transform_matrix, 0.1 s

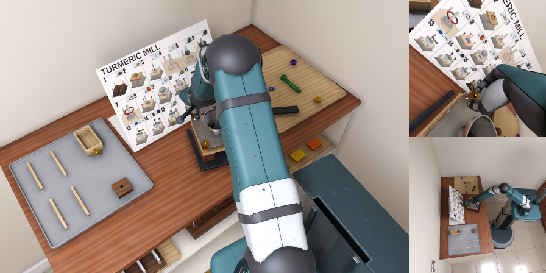R -92 -605 117, -21 0 -98, 1 -100 0, 9, tips 15 29 124, 15 63 125, 6 45 63. Base. Camera 261 133 1029, -29 -55 -78, -88 48 -1
matrix: 0.979 0.015 -0.206 -0.092 0.015 -1.000 -0.002 -0.605 -0.206 -0.001 -0.979 0.117; gripper: 0.009; thumb: 0.015 0.029 0.124; index: 0.015 0.063 0.125; middle: 0.006 0.045 0.063
base: 0.000 0.000 0.000

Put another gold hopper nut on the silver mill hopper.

matrix: 0.979 0.016 -0.205 -0.092 0.015 -1.000 -0.003 -0.605 -0.205 0.000 -0.979 0.116; gripper: 0.000; thumb: 0.015 0.039 0.121; index: 0.017 0.053 0.122
base: 0.000 0.000 0.001
